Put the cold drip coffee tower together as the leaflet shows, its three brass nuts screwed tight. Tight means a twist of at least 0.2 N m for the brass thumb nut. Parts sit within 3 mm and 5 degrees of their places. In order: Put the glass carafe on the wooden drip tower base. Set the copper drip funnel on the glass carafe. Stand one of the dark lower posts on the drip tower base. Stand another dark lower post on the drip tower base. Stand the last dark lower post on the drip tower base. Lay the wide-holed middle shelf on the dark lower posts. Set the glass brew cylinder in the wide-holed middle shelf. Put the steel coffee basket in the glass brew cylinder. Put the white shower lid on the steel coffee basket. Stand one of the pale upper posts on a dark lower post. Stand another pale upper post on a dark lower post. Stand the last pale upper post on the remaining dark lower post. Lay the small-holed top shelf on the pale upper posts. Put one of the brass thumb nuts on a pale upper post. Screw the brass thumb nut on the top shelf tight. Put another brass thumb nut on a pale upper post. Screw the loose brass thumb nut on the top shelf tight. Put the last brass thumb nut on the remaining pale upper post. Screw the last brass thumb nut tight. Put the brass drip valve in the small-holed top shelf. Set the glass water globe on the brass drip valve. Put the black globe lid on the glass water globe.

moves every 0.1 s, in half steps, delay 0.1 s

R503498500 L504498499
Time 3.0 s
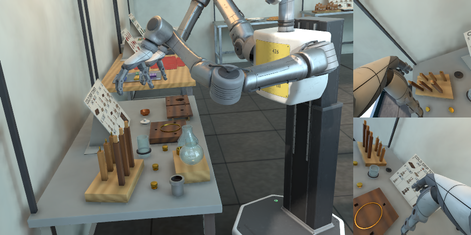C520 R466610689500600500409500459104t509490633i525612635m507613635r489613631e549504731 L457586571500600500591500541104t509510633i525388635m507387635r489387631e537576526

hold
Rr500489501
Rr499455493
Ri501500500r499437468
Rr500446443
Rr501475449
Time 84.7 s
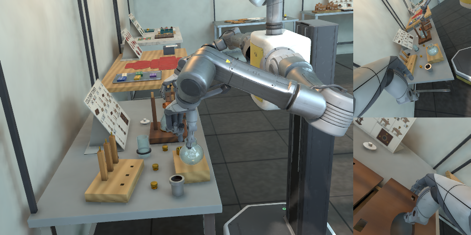C520 R480664791499600500400499495058t513514634i525588635m507588635r489544563e579577764 L500601478500600500547500412020t514475634i516423635m507453580r489456571e591577453

Rt503537491r500501498
R501494499t503537491m499481496r500502499
Rt503537491
Rt502537491
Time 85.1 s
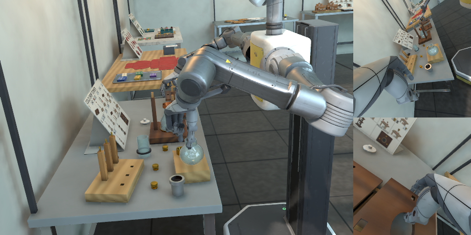C520 R480661790500600500400500495058t513514634i525588635m507588635r489546560e579575765 L500601478500600500547500412020t514475634i516423635m507453580r489456571e591577453

R502492496t502537491
R496476482t502537491
R491456464t502537491
R485438446500502497500t502537491
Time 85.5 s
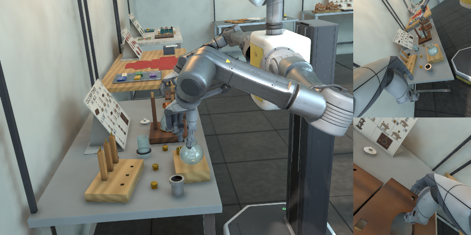C520 R479659788500600500400500495058t513514634i525588635m507588635r489547560e579573765 L500601478500600500547500412020t514475634i516423635m507453580r489456571e591577453

R482428432t502537491
R478420422500500500500t502537491i499482498
R477414414t502537491
R478416410t502537491
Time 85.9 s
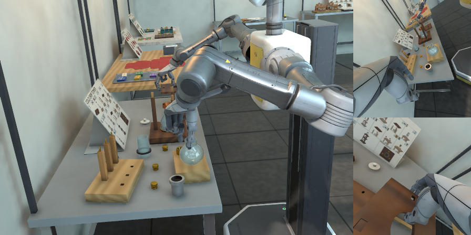C520 R474643773500600500400500495058t513514634i526588635m507588635r489547560e579559763 L500601478500600500547500412020t514475634i516423635m507453580r489456571e591577453

R477420406t502537491
R477424403t502537490
R479428402499500499500t502537490
R480434398t502537491
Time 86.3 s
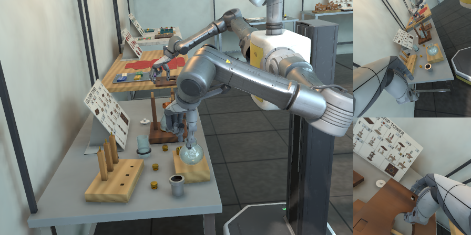C520 R469627753500600501400500496058t513514634i526588636m507588635r489547560e578551762 L500601478500600500547500412020t514475634i516423635m507453580r489456571e591577453

R482440393t501537491
R483448389497502500500t501537491e464550506
R486456386t501537491e450558503
R489466384t501537491e436564497
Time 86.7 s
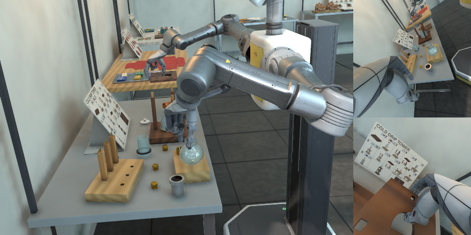C520 R464615729501600500400501497058t513514634i526588636m507588635r489547560e574557763 L500601478500600500547500412020t514475634i516423635m507453580r489456571e591577453

R492472381t501537491
R498478378t501537491
R502482377t501537491
R508488380499500499500t501537491
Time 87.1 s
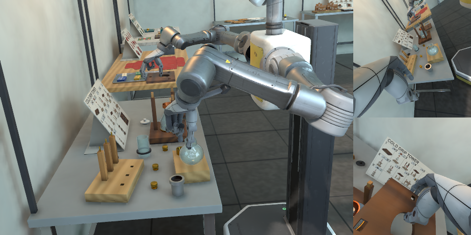C520 R463610703501600500400501497058t513514634i526588636m507588635r489547560e559570761 L500601478500600500547500412020t514475634i516423635m507453580r489456571e591577453

R512492387t501537491
R513498400t501537491
R512504417500500500500t501537491
R512512439t501537491
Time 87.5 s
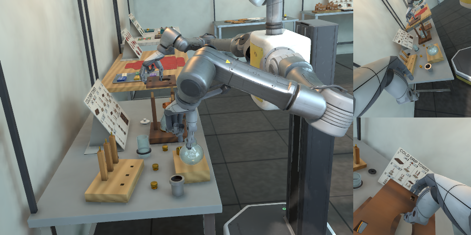C520 R464609680501600499400501497058t513514634i526588636m507588635r489547560e541580753 L500601477500600500547500412020t514475634i516423635m507453580r489456571e591577453

R510518461499500499500t501537491
R506526480t501537491
R504530496t501537491
R503520500t501537491
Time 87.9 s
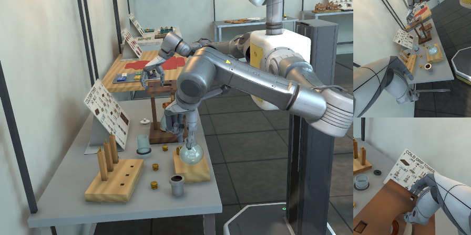C520 R465614672501600499400501498058t513514634i526588636m507588635r489547560e534586748 L500601477500600500547500412020t514475634i516423635m507453580r489456571e591577453

Rt501537491
R503498503t501537491
Rt501537491
Rt500537491
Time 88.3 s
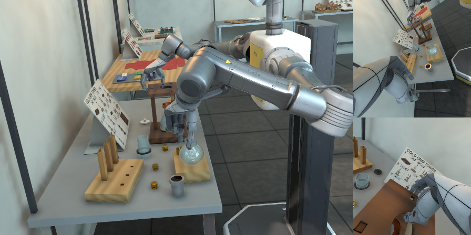C520 R466616672501600499400501498058t513514634i526588636m507588635r489547560e534588748 L500601477500600500547500412020t514475634i516423635m507453580r489456571e591577453

R501498501500502500500t500537491
R501500504t500537491
R503500503500502500500t500537491
R504500504501502501500t500537491
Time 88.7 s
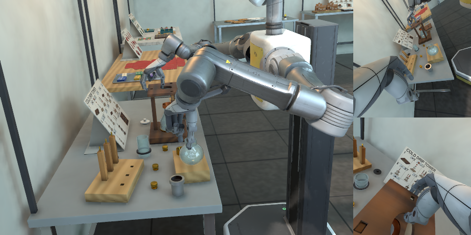C520 R466616672501600499400501499058t513514634i526588636m507588635r489547560e534588748 L500601477500600500547500412020t514475634i516423635m507453580r489456571e591577453

Rt500537491
R503498503500502500500t500537491
Rt500537491
Rt500537491
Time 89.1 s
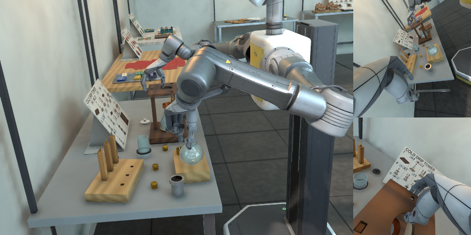C520 R466616672500600500400500500058t513514634i526588636m507588635r489547560e534588748 L500601477500600500547500412020t514475634i516423635m507453580r489456571e591577453

Rt500537491
Rt500537491
Rt500537491
R500498503t500537491
Rt500537491
R503498503t500537491
Rt500537491
Rt500537491
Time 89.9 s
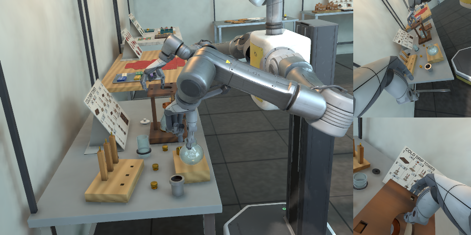C520 R466616673501600500400501500058t513514634i526588636m507588635r489547560e534588749 L500601477500600500547500412020t514475634i516423635m507453580r489456571e591577453

R503498500t500537491
Rt500537491
R504502499499498501500t500537491
R503506500t500537491
R503510500t499537491
R503512500t499537491
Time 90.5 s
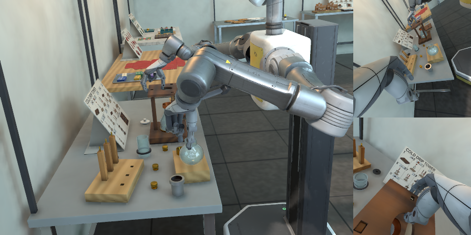C520 R466617672500600499400500499058t513514634i526588636m507588635r489547560e535589749 L500601477500600500547500412020t514475634i516423635m507453580r489456571e591577453

R501516501t499537491
R503520503t499537491
R503522503t499537491
R503520503t499537491
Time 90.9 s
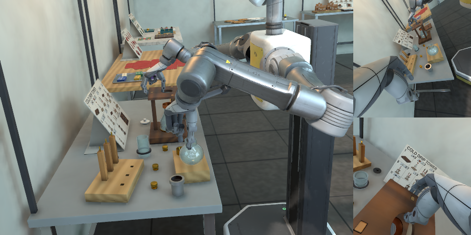C520 R466621672500600499400500499058t513514634i526588636m507588635r489547560e536591749 L500601477500600500547500412020t514475634i516423635m507453580r489456571e591577453

R501516501t499537490
Rt499537490
R503504500t499537491
Rt499537491
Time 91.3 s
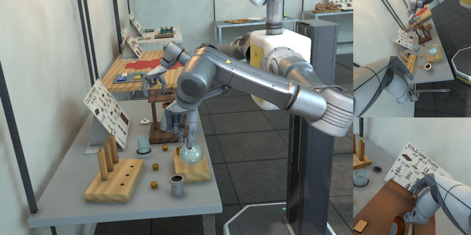C520 R466624672500600499400500499058t513514634i526588636m507588635r489547560e536593749 L500601477500600500547501412020t514475634i516423635m507453580r489456571e591577453

Rt499537491
Rt499519497i499491499m500490498
R501500501t500500499i500500501m500499500
R501498501t500499500i500501500m500501500
hold
Rt500501500i500501499m500501500
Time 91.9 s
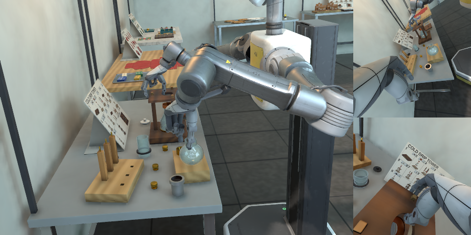C520 R466624672500600499400500499061t512512633i526589636m507589635r489547560e536593749 L500601477500600500547500412020t514475634i516423635m507453580r489456571e591577453

Rt500501500i500501500m500501500
R503488503t499496500i500505500m500505500
R501468501500498500500t499491500i500508500m500509500r500498505
R499458496500486500500t498490500i500510500m500510500r500497507
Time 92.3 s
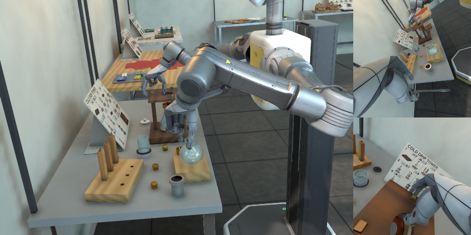C520 R466622672500600499400500499067t512510634i526593636m507593636r489547561e536593749 L500601478500600500547500412020t514475634i516423635m507453580r489456571e591577453

R490458487500466500500t499494500i500506500m500506500r500497507
R479464478500450500500t500499500i500502500m500501500r500499506
R471472467500440500500i500498500m500498500
R466478458497434500500
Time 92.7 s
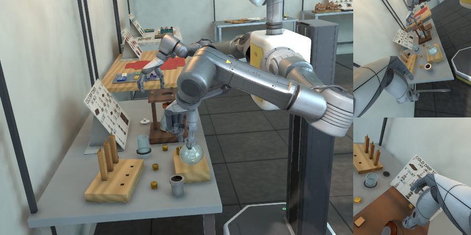C520 R463614668500600500404500472082t511502634i526600636m507600636r489543569e535587749 L500601477500600500547500412020t514475634i516423635m507453580r489456571e591577453

R466486452497432500500r500500501
R470492451499432501500
R475498450499432501500
R477502450499432501500
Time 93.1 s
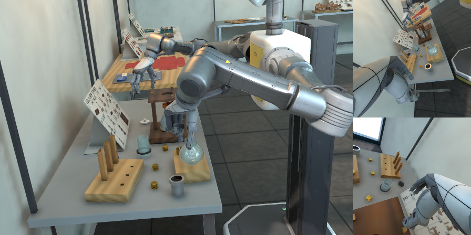C520 R455612658501600500430501429080t511503634i526598636m507599636r489543571e527585744 L500601477500600500547500412020t514475634i516423635m507453580r489456571e591577453

R480506450499434501500
R484510451499434501500
R489514453500434500500
R493518452500432500500
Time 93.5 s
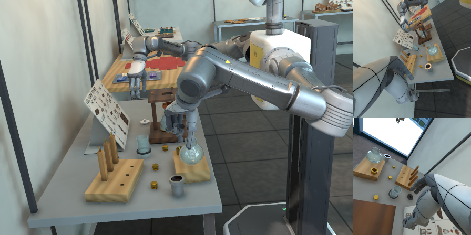C520 R451614647500600500473500404080t511503634i526598636m507599636r489543571e516586734 L500601477500600500547500412020t514475634i516423635m507453580r489456571e591577453

R494522450500432500500
R497526450499434501500
R499530449499434501500
R503536448500434500500
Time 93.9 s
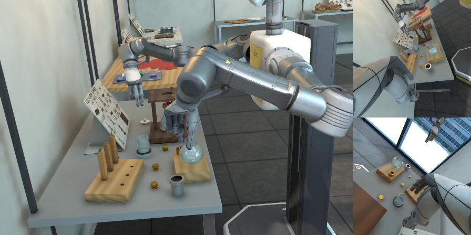C520 R449620636500600500524500403080t511503634i526598636m507599636r489543571e504589718 L500601477500600500547500412020t514475634i516423635m507453580r489456571e591577453

R504542446500434500500
R506550445501434501500
R509556445501434501500
R508556451501438501500
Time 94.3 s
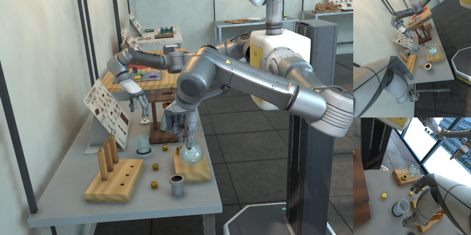C520 R450630624500600500568500426080t511503634i526598636m507599636r489543571e495592699 L500601477500600500547500412020t514475634i516423635m507453580r489456571e591577453

R510558461500448500500e484506416
R506552475500466500500e490492446
R503546492500486503500e495498474
R503530500e499506490
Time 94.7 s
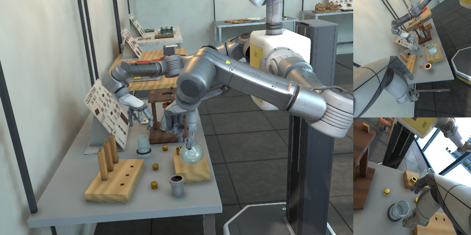C520 R451642616501600500588499452080t511503634i526598636m507599636r489543571e491593682 L500601477500600500547500412020t514475634i516423635m507453580r489456571e591577453

R504514504e499504496
hold
hold
hold
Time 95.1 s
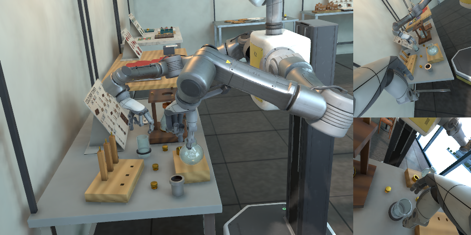C520 R451646616500600500588500453080t511503634i526598636m507599636r489543571e492593682 L500601477500600500547500412020t514475634i516423635m507453580r489456571e591577453

R501518501t501505501i500497500m500497500
R503540500i499499500m500498500
R503548500t501517500i499493500m500493499r500500498
R503544500t500501500i500498500m500498500r500500501
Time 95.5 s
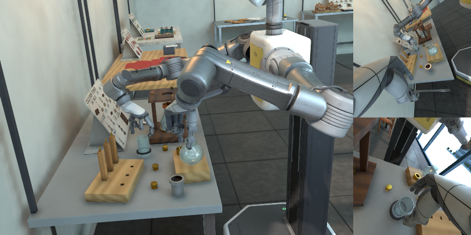C520 R451651616500600500588500452073t511507634i526597636m507597636r489543571e492595681 L500601477500600500547500412020t514475634i516423635m507453580r489456571e591577453

R503532500t500506500i500495500m500495500r501500500
R503520503t499493500i500501500m500501501r500500501
R503510503m500501500
hold
